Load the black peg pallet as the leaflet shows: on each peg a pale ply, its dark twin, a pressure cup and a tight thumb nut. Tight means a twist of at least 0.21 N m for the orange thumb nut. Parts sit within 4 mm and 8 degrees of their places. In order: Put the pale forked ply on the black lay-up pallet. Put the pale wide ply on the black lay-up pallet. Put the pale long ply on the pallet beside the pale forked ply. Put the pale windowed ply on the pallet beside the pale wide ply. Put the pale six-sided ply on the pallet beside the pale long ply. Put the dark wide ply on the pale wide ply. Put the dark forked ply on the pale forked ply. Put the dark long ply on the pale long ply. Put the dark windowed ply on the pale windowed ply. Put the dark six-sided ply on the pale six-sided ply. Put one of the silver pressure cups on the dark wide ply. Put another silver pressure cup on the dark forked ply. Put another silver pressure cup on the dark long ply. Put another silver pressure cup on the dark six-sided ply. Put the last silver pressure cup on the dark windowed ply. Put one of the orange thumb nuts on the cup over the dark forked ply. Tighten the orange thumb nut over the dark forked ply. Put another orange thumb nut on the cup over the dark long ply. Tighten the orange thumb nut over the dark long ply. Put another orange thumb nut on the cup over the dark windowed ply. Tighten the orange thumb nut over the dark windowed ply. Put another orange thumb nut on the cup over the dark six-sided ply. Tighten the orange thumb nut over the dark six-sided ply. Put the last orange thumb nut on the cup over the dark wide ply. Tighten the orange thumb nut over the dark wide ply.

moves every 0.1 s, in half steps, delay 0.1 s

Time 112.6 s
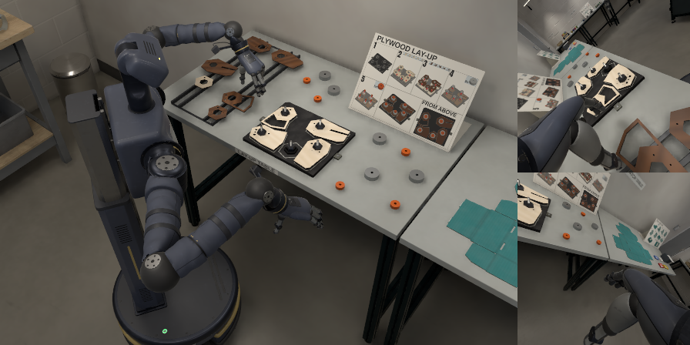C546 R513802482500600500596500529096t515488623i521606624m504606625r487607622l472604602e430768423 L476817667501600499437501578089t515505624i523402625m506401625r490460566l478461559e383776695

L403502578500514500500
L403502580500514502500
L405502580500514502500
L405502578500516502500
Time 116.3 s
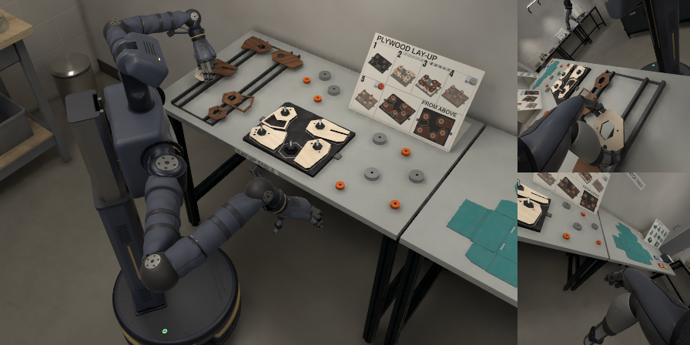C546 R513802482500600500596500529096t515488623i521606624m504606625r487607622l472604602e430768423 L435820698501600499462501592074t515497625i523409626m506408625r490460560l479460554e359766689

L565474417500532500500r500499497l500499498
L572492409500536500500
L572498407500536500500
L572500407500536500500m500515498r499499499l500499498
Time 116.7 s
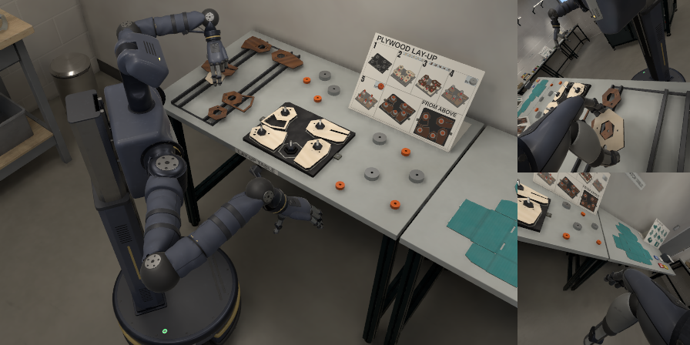C546 R513802482500600500596500529096t515488623i521606624m504606625r487607622l472604602e430768423 L448817681501600499484501599074t515497624i523409626m506408625r490459557l479459552e369771692

R500500500 L572500407498536500500
L572500405498534500500e608530505
L572500405500534500500r500499499
L572498405500536500500
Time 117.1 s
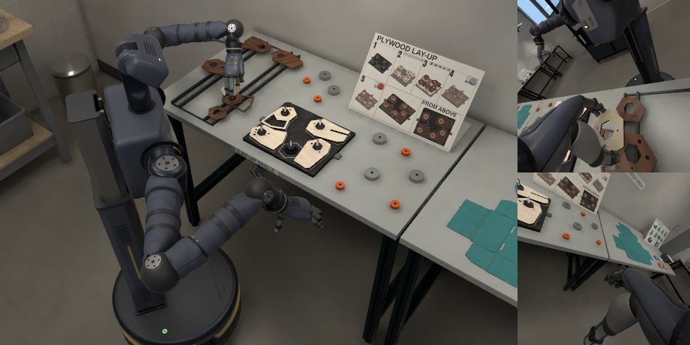C546 R513802482500600500596500529096t515488623i521606624m504606625r487607622l472604602e430768423 L467817658500600499514501599074t515497624i523409626m506408625r490458556l478458551e398780695

R500500498 L574500405498536500500
L574500407500536498500
L572500407500536498500
L570500405500536500500
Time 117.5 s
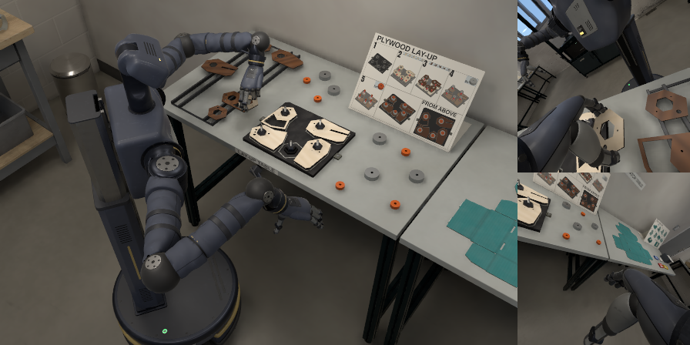C546 R513802482500600500596500529096t515488623i521606624m504606625r487607622l472604602e430768423 L481817639500600499538501592074t515497624i523409626m506408625r490457556l478458551e420784690

L572500405500536500500e615498427
L572500405500536498500e609490417
L572500405500534498500e602484408
L570500405500534500500e596470398
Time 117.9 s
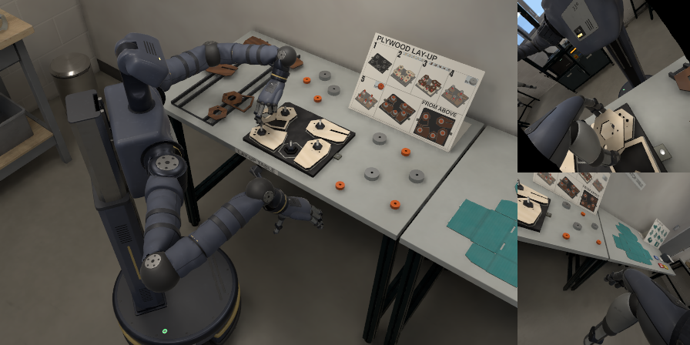C546 R513802482500600500596500529096t515488623i521606624m504606625r487607622l472604602e430767423 L497817618499600499562501578074t515497624i523409626m506408625r490457556l478458551e446784674

L570500407500536498500e587460388
L564502415500534498500e571452387
L555506428500528498500e555458392
L536518454500518498500e531482425
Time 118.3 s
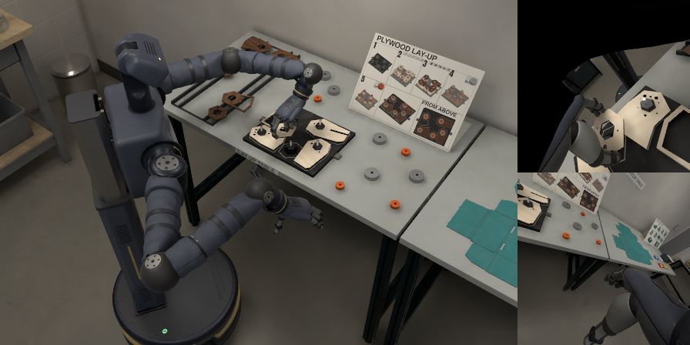C546 R513802482500600500596500529096t515488623i521606624m504606625r487607622l472604602e429767423 L512817599498600499580502560074t515497624i523409626m506408625r490457556l478458551e465776650

L515528479
L504520498
R500498504 L500508502
L500502502500500498500
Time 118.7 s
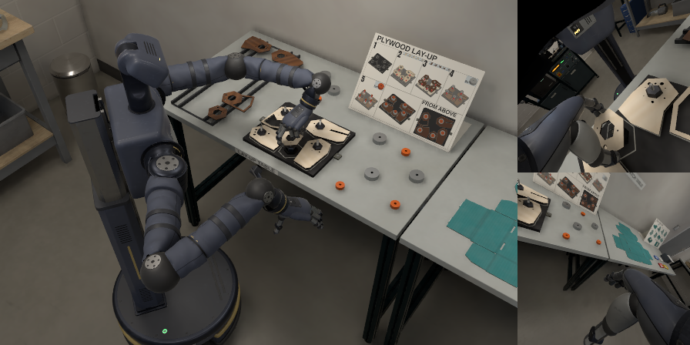C546 R513802482500600500596500529096t515488623i521606624m504606625r487607622l472604602e430768423 L516822595499600499583501555074t515497624i523409626m506408625r490457556l478458551e470775639

R498500498 L500500498
L500502498
L500520500
L500540502502502502500
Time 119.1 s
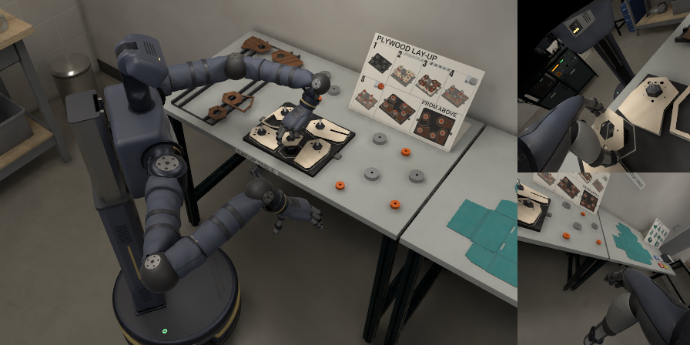C546 R513802482500600500596500529096t515488623i521606624m504606625r487607622l472604602e429768423 L516823594500600499584501555074t515497624i523409626m506408625r490457556l478458551e470776639

L502544502
L502536500
L498528500
L498522500
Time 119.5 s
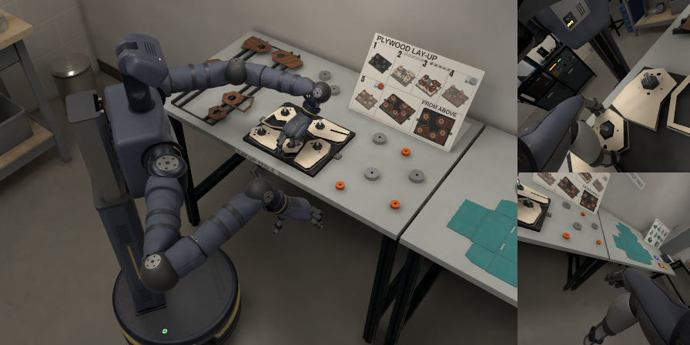C546 R513802482500600500596500529096t515488623i521606624m504606625r487607622l472604602e429768423 L516832594498600500584501554074t515497624i523409626m506408625r490457556l478458551e470781637

R500500502 L500514502
hold
hold
hold
L500500502500498500500t501477499i499512500m500511499
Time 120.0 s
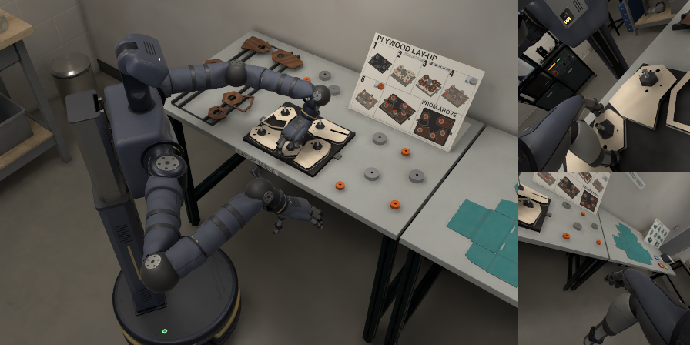C546 R513802482500600500596500529096t515488623i521606624m504606625r487607622l472604602e430768423 L516834594498600500584501554074t515497624i523409626m506408625r490457556l478458551e470782637

Lt500492500i500504500m500504500
L500498502t500501500i500499500m500499500
L500492502t500502500i500498500m500498500
L498470502t500503500i500497500m500497500
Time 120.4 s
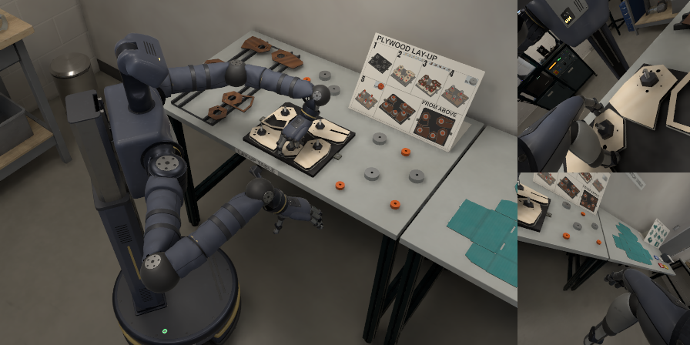C546 R513803482500600500596500529096t515488623i521606624m504606625r487607622l472604602e430768423 L516833595498600500583501555077t515499624i523407625m506406625r490457556l478458551e470781637

L498446506500496500500t500504500i500497500m500497500e501468512
L495428526500484500500t500507500i500494500m500495500r500500503l500502504e488460541
L492426552500470500500i500496500r500501504l500501503e473466569
L488452585498452500500r500502507l501502505e458482598
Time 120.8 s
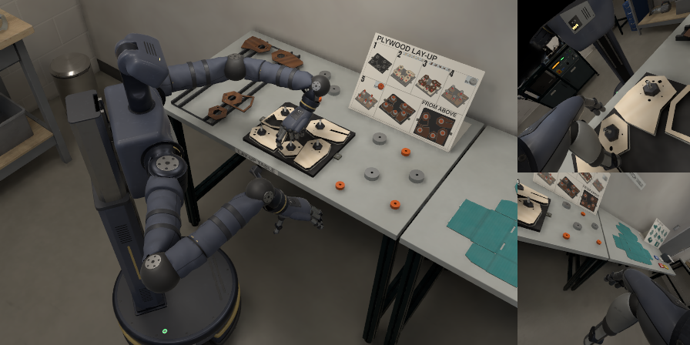C546 R513803482500600500596500529096t515488623i521606624m504606625r487607622l472604602e430768423 L516823597499600501580501559086t515504624i523403625m506403625r490458557l478459552e469776642

L485482609498438500500r500501504
L481498619498432500500t500499500r500499503l500500502
L481500619500432500500r500500502l500500502
L481500619500432502500r500500502e408498592
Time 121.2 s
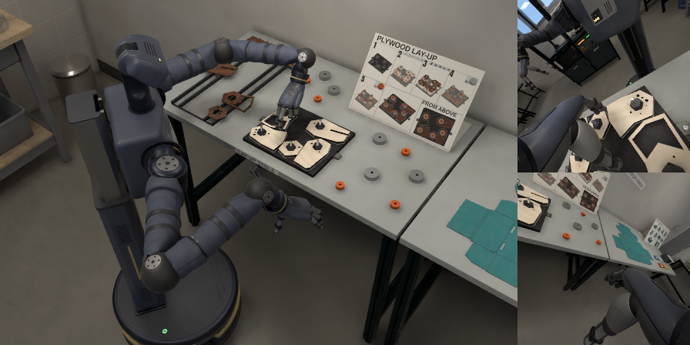C546 R513802482500600500596500529096t515488623i521606624m504606625r487607622l472604602e430768423 L512817622499600499542501591091t515506624i523401625m506400625r490459563l478460557e450775671

L481500617500432500500l500500502
L481500619500432500500r500501501l500500502
L481502619500432500500r500501501
L481500619500432500500l501500501e408494548
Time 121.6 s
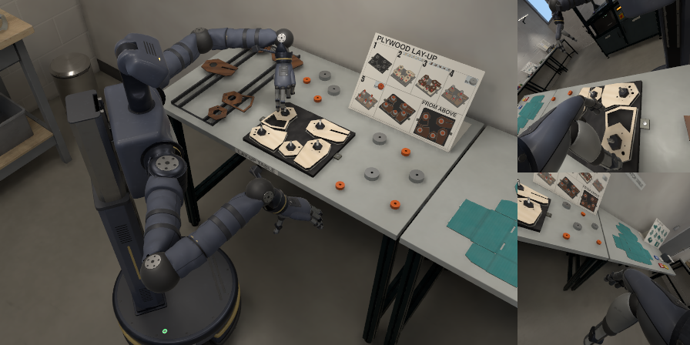C546 R513802482500600500596500529096t515488623i521606624m504606625r487607622l472604602e430768423 L508817645499600499497501600090t515506624i523401625m506400625r490459565l478461559e435775683

L481500619500432500500r500500501
L481498617500432498500
L481500617500432500500
L481500617502432500500
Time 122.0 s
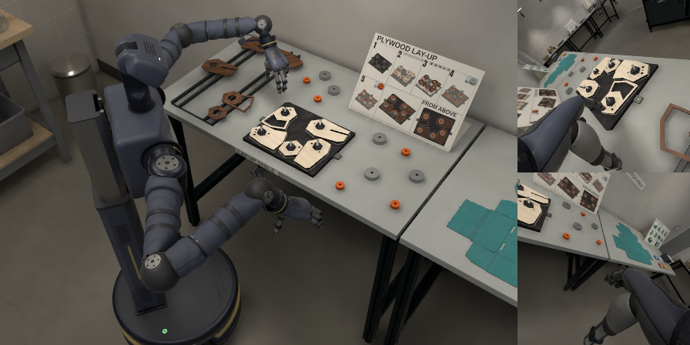C546 R513802482500600500596500529096t515488623i521606624m504606625r487607622l472604602e430768423 L503817675500600498441502581090t515506624i523401625m506400625r490460566l479461560e411774693

L483500617502434500500e440492513
L483500617502434500500e448490508
R500500500 L481500617502432500500e458494506
L481500619502432500500e466496505
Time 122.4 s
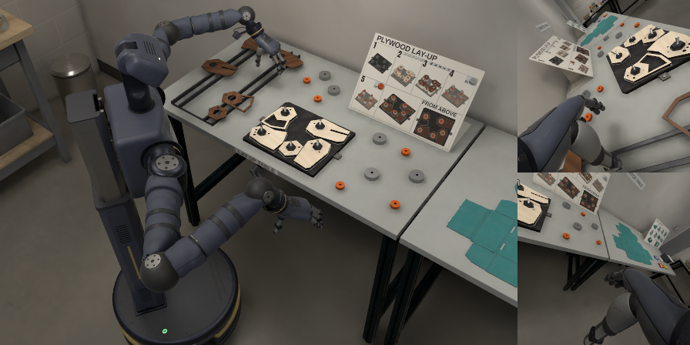C546 R513802482500600500596500529096t515488623i521606624m504606625r487607622l472604602e430768423 L499817698500600499411501546090t515506624i523401625m506400625r490460566l479461560e402773695

L483498619502432500500e478494503
L483500617502432500500e488494501
L483500617502432500500e498494498
L483500617502432500500e510492498
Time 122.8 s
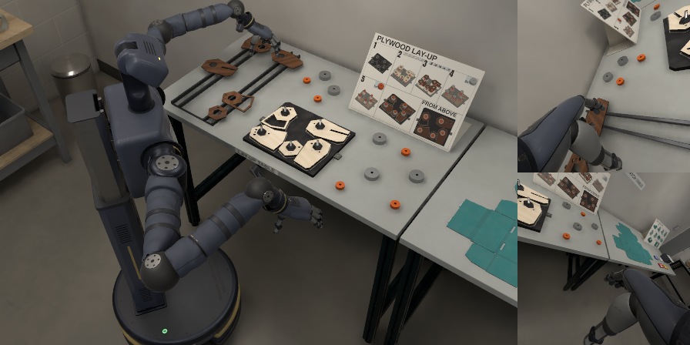C546 R513802482500600500596500529096t515488623i521606624m504606625r487607622l472604602e430767423 L494817728501600500401501489090t515506624i523401625m506400625r490460566l479461560e397772695

L485500617502432500500
L487500617502432500500
R500500498 L487504613502434502500
L488518597502442502500
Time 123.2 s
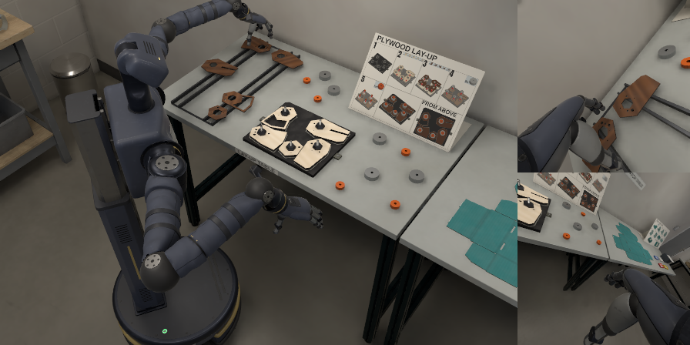C546 R513802482500600500596500529096t515488623i521606624m504606625r487607622l472604602e429767423 L490817754501600500420501440090t515506624i523401625m506400625r490460566l479461560e406771694

L489536575502456502500
L496542542502474500500
R500500502 L499540516
L500524502
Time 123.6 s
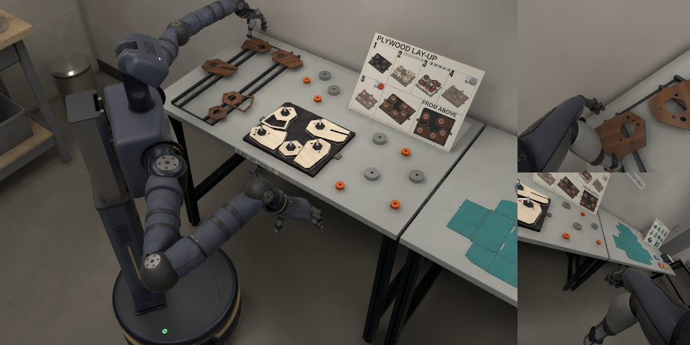C546 R513802482500600500596500529096t515488623i521606624m504606625r487607622l472604602e429767423 L488823767501600500439501421090t515506624i523401625m506400625r490460566l479461560e415773692

L500508498502500502500
R500500498 L504500498
R500500498
L502500498
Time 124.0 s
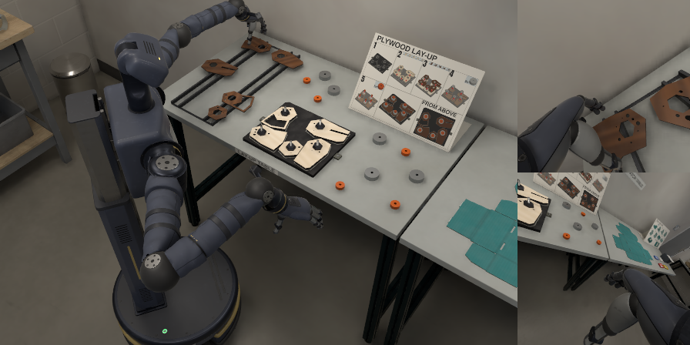C546 R513802482500600500596500529096t515488623i521606624m504606625r487607622l472604602e430767423 L488826768500600501440501420090t515506624i523401625m506400625r490460566l479461560e416774692

hold
hold
hold
hold
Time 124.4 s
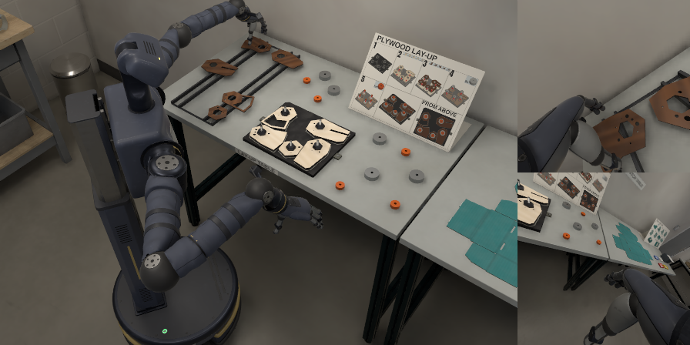C546 R513802482500600500596500529096t515488623i521606624m504606625r487607622l472604602e429767423 L488826767500600501440501420090t515506624i523401625m506400625r490460566l479461560e416774692

L500518500t500503500i500497500m500497500
L500534500500502500500
L500536500
L498528502
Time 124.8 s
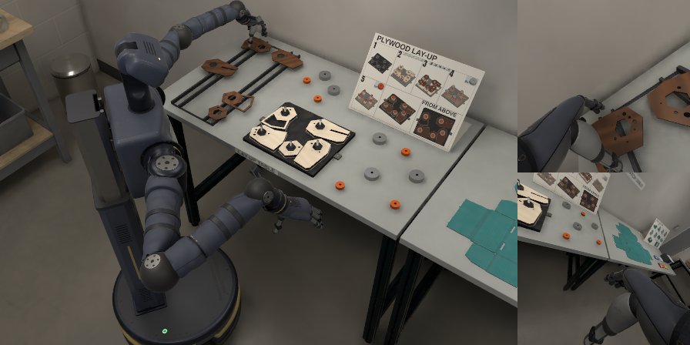C546 R513802482500600500596500529096t515488623i521606624m504606625r487607622l472604602e429767423 L488831767500600501439501421096t515509624i524397625m506398625r490460566l479461560e416776692

R500500500 L498520502
L500514500
L500508498
hold
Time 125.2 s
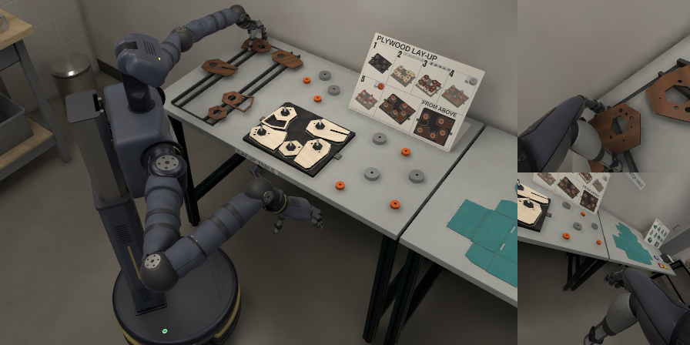C546 R513802482500600500596500529096t515488623i521606624m504606625r487607622l472604602e429767423 L488835767500600501439501421096t515509624i524398625m506398625r490460566l479461560e417778691

hold
hold
Lt500495500i500504500m500505500
L502500500
Lt500495500i500504500m500505500
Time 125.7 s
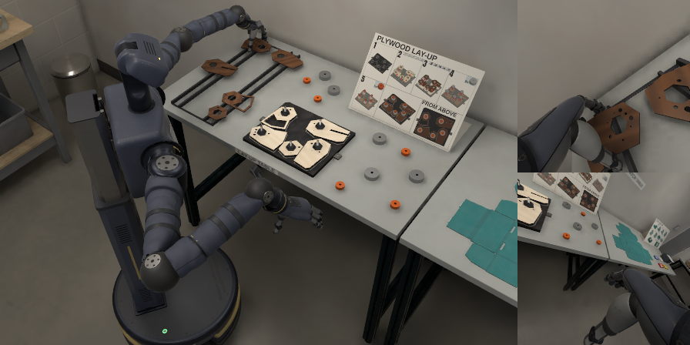C546 R513802482500600500596500529096t515488623i521606624m504606625r487607622l472604602e429767423 L488835767500600501439501421088t515504624i523402626m506402625r490460566l479461560e417778691

Lt500496500i500504500m500505500
L498500500t500495500i500504500m500505500
L500500500t500500501i500504500m500499500
Lt500498500i500499500m500501500
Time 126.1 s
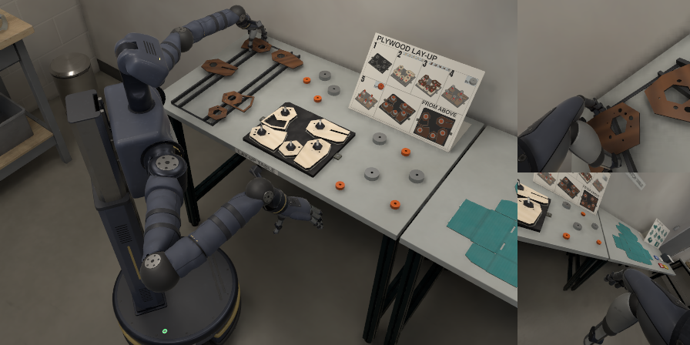C546 R513802482500600500596500529096t515488623i521606624m504606625r487607622l472604602e429767423 L488835768500600501439501421084t515503624i523406626m506403625r490460566l479461560e417779691

Lt500486501i500503500m500506500r500500499l500500499
Lt501474500i500509501m500512500r500500497l500500497
Lt501468499i499516501m500517499
L500484498r500500497l501500497
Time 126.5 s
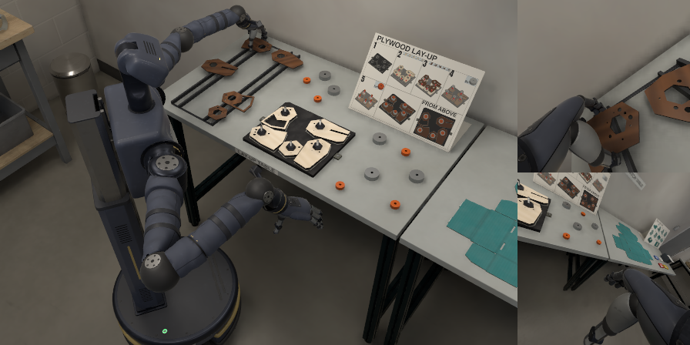C546 R513802482500600500596500529096t515488623i521606624m504606625r487607622l472604602e429767423 L488835767500600501439501421080t515500625i524406626m506403625r490460564l479461557e417779691

L500458498i499516501m500517499r500500497
L500434490500504498500r500500497l501499498e476466511
L499416472498514498500r500500497l500500498e459462514
L500428442498532500500e438468513
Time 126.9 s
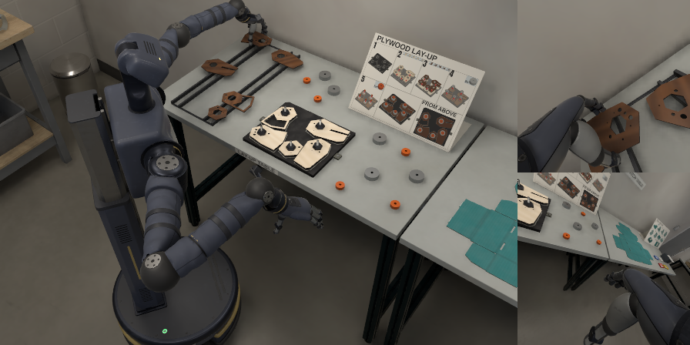C546 R513802482500600500596500529096t515488623i521606624m504606625r487607622l472604602e429768423 L488822764501600501435501424080t515500625i524406626m506404625r490460560l479460555e412772693

L502460412500552500500r500499497l500500498e425488515
L501486392500562500500e424500511
L503496386498566500500
L505500386498568500500r499499498l500499499
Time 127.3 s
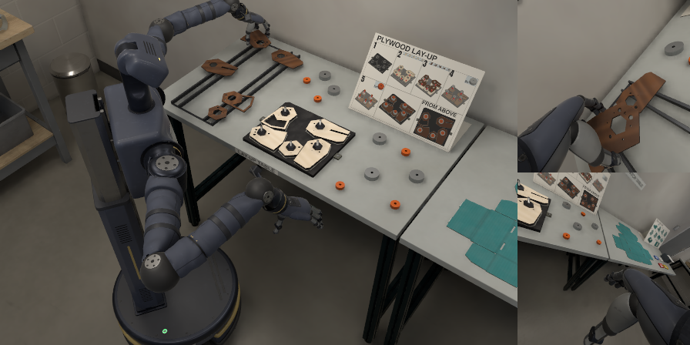C546 R513802482500600500596500529096t515488623i521606624m504606625r487607622l472604602e430768423 L489817746501600501412502453080t515500625i524406626m506404625r490459558l479460553e399771695

L505502384498568500500
L505500384498568500500
L503500386498568500500r500498499l500499499
L503502386498568500500
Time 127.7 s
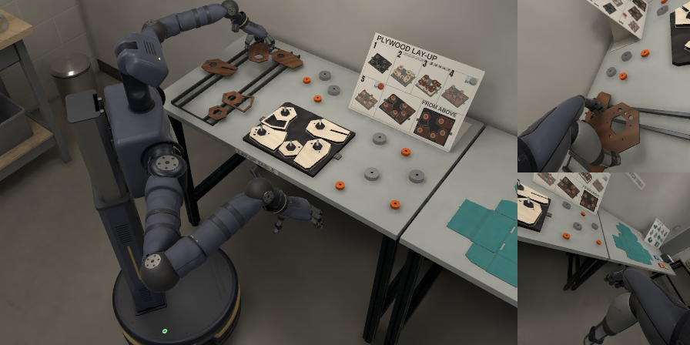C546 R513802482500600500596500529096t515488623i521606624m504606625r487607622l472604602e430768423 L490817717501600500400501509080t515500625i524406626m506404625r490458556l478459552e391772695

L505502384498566500500
L505500384498566500500e522500501
L505500384498568500500e530498501
R500500500 L507500384498568500500e540500498
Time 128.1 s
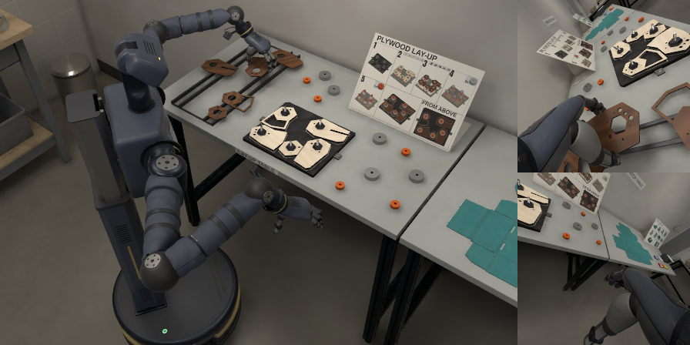C546 R513802482500600500596500529096t515488623i521606624m504606625r487607622l472604602e429767423 L491817692501600500417501556080t515500625i524406626m506404625r490457556l478458551e395773695

L507500386498566500500
L507500384498566502500
L505502384500568502500
L505500386500566500500
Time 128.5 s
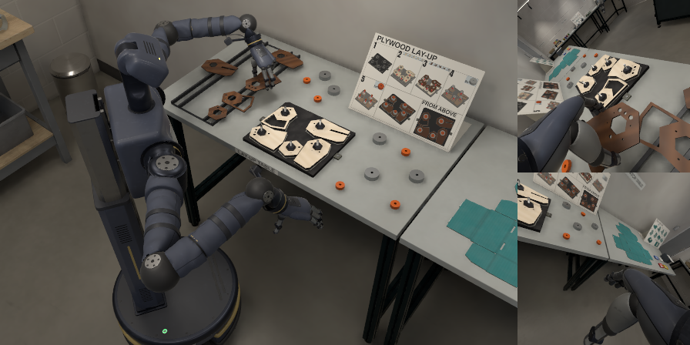C546 R513802482500600500596500529096t515488623i521606624m504606625r487607622l472604602e430768423 L493817666500600500456500590080t515500625i524406626m506404625r490457556l478458551e407774694

L503500386498566500500e575500481
L503500386498566500500e581498475
L505500386498566500500e589498466
L505500386500566502500
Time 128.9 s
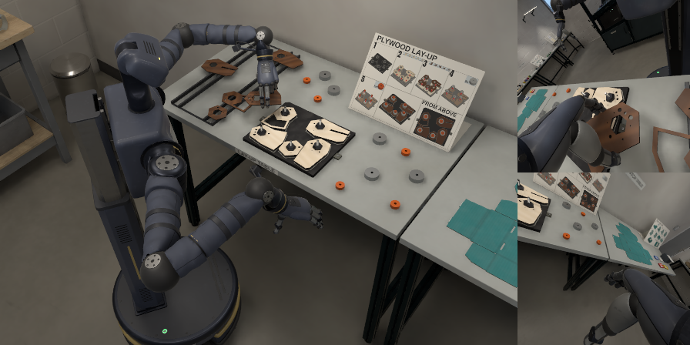C546 R513802482500600500596500529096t515488623i521606624m504606625r487607622l472604602e430768423 L494817641500600499506501600080t515500625i524406626m506404625r490457556l478458551e424774689

L503498386500564500500
L503502392500562500500t502469499i498515501
L502502402500556500500e580500441
L501512426498542500500
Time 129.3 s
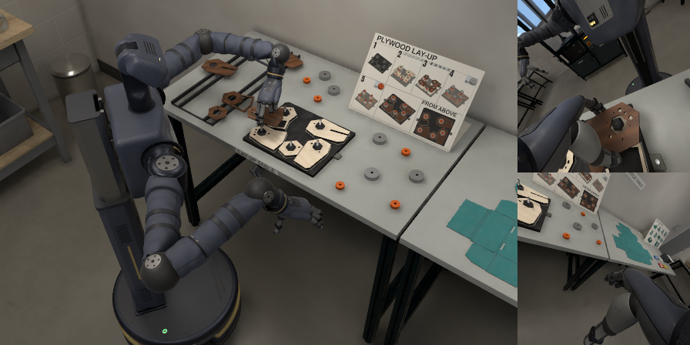C546 R513802482500600500596500529096t515488623i521606624m504606625r487607622l472604602e430768423 L495817617499600500551501586080t515500625i523406626m506404625r490457556l478458551e444774676

L502526462498522500500
L500528490500508500500
L498514500
L500502500
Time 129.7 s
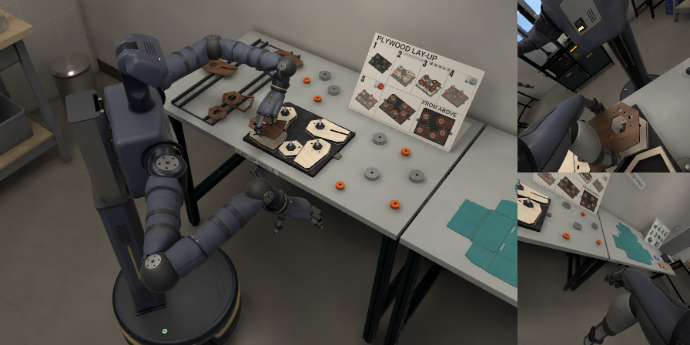C546 R513802482500600500596500529096t515488623i521606624m504606625r487607622l472604602e430767423 L495822612499600499560501580080t515500625i523406626m506404625r490457556l478458551e448777673

hold
R500500498
L500510500500502502500
L500528500500506502500
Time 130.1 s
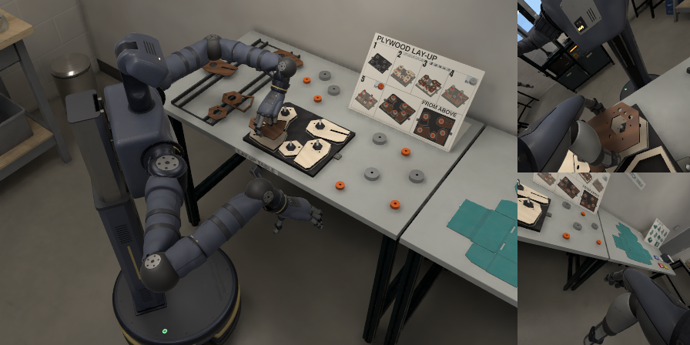C546 R513802482500600500596500529096t515488623i521606624m504606625r487607622l472604602e429767423 L495822612499600499560501580080t515500625i523406626m506404625r490457556l478458551e449777672

L502538500500506500500
L502536500502504498500
L500528500504502498500
L498522500506500496500e498498502
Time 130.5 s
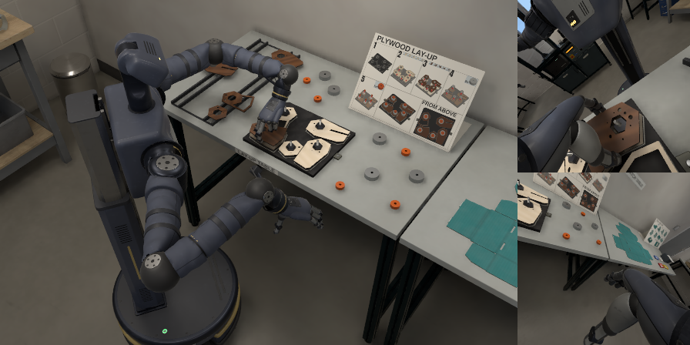C546 R513802482500600500596500529096t515488623i521606624m504606625r487607622l472604602e429767423 L495829612499600500563500578080t516500625i523406626m506404625r490457556l478458551e449780671

L498514500506500496500
hold
hold
hold
R500500502 L500500500500498500500t500485501i500508501m500508500
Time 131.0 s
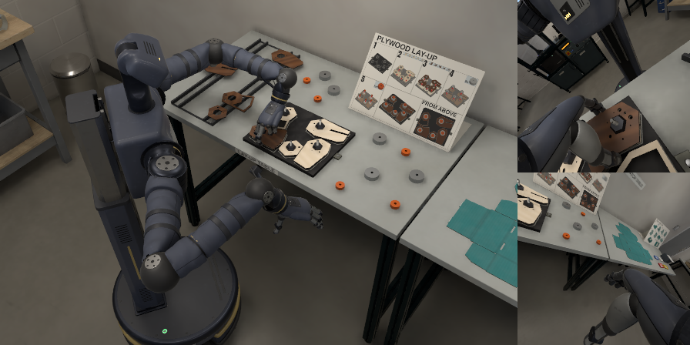C546 R513802482500600500596500529096t515488623i521606624m504606625r487607622l472604602e429768423 L495832612501600503563497578080t516500625i523406626m506404625r490457556l478458551e450780671

Lt500501500i500501500m500501500
L498500500t500501500i500499500m500499500
L498494500t500502500i500497500m500497500
L500470502500498500500t500503500m500496500
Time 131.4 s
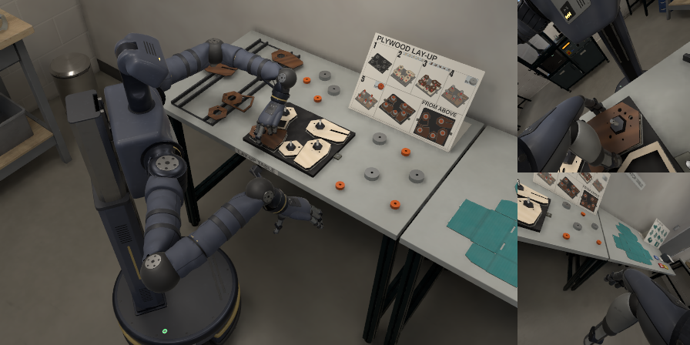C546 R513802482500600500596500529096t515488623i521606624m504606625r487607622l472604602e430768423 L495831611501600503562497578085t515503624i523404626m506402625r490457556l478458551e449780671

L498446506500494500500t500503500i500496500m500496500
L487434529500478500500t500503500m500498500r500501502l500501501
L478436553500458500500t500502500i500498500r500502506l500501503e436468557
L469460577498438500500i500499500r500501504l500501503e405478572
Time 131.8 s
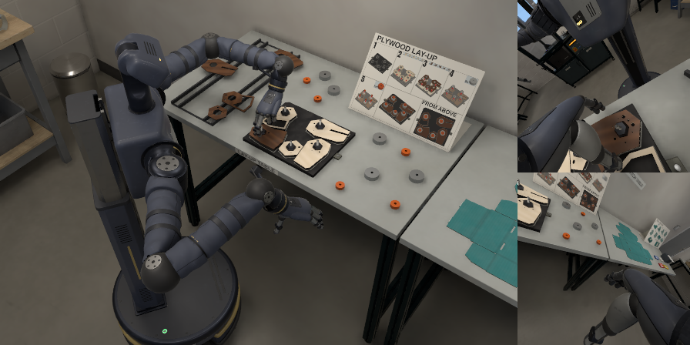C546 R513803482500600500596500529096t515488623i521606624m504606625r487607622l472604602e430768423 L493818618501600504547496588093t515507624i524400626m506399625r490458558l478459552e442774678

R498498500 L464488594498426500500t500501500r500503504l501502505e381494575
L462500600498422500500r500502504l501501503e371502566
L464500598498422500500l500500503e368500552
L464498596498420500500r500500502l500500502e364494540
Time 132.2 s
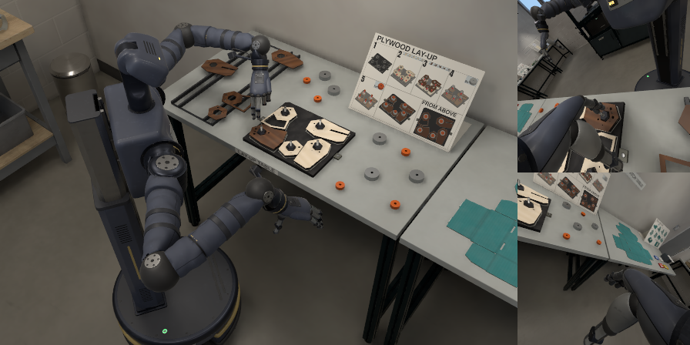C546 R513802482500600500596500529096t515488623i521606624m504606625r487607622l472604602e429768423 L484817639499600502491498600094t515508624i524399626m506399625r490461564l478461557e414773692

L462500598500420500500r500500502
L462500598500422500500l501500501
L462500598498422498500r500499501l501500501
R500500502 L462500598500422498500r500499501
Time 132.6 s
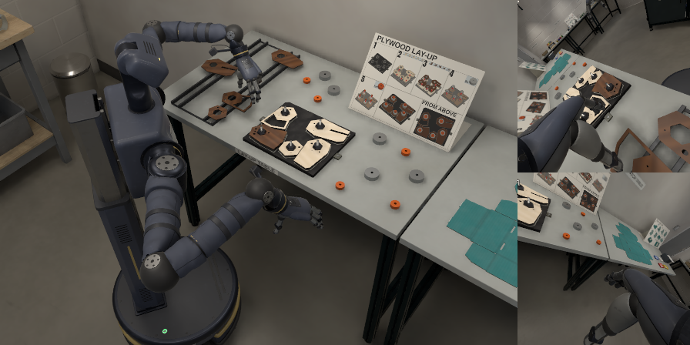C546 R513802482500600500596500529096t515488623i521606624m504606625r487607622l472604602e429768423 L476817660499600500435499576094t515508624i524399626m506399625r490460565l479461559e386772695

L460500598500422500500
L462500598500420500500
L462500598500420500500
L462500598500422500500
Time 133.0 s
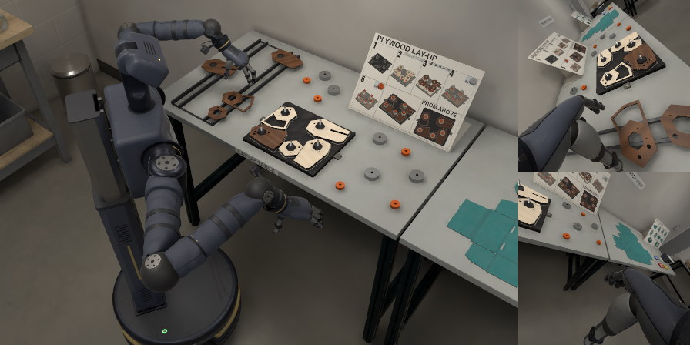C546 R513802482500600500596500529096t515488623i521606624m504606625r487607622l472604602e430768423 L467817682499600499403500524094t515508624i524399626m506399625r490460566l479461559e365772691

L462500598502422500500
L464500598502420498500e457502484
L464500596502420498500e472504489
L462500596502420500500e484502493
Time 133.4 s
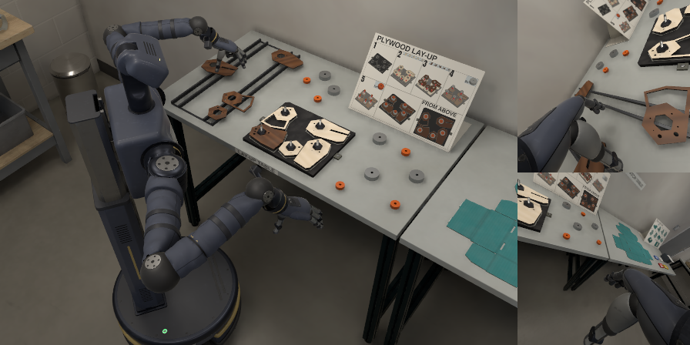C546 R513802482500600500596500529096t515488623i521606624m504606625r487607622l472604602e430768423 L459817704501600499407501464094t515508624i524399626m506399625r490460566l479461559e355771687

L464502596502422500500
L470518583502432500500
L477534565502446502500
L488544537500470502500
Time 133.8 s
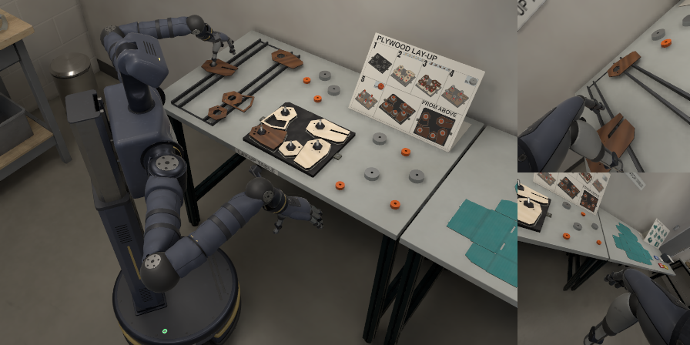C546 R513802482500600500596500529096t515488623i521606624m504606625r487607622l472604602e430768423 L451820722501600501437501423094t515508624i524399626m506399625r490460566l479461559e355771687

L497542514500490500500
L500524502
R500500498 L502506498
hold
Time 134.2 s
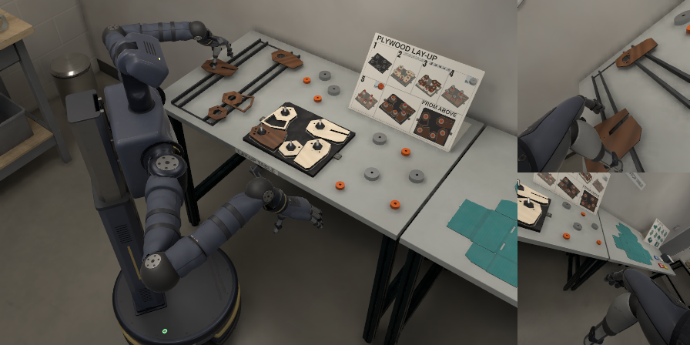C546 R513802482500600500596500529096t515488623i521606624m504606625r487607622l472604602e430768423 L451826724501600501440501420094t515508624i524399626m506399625r490460566l479461559e356771687

hold
L500518500t500499500
L500536498500502502500
L500536498
